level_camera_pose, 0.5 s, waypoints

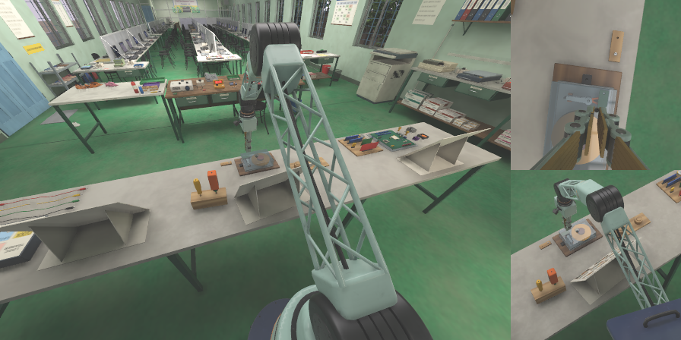R -50 680 954, -1 100 1, -29 -1 96, 8. Camera 810, 0 68 73, 100 0 0
R488670488499600501471499596008

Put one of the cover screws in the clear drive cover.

R526666493500600500470500596000
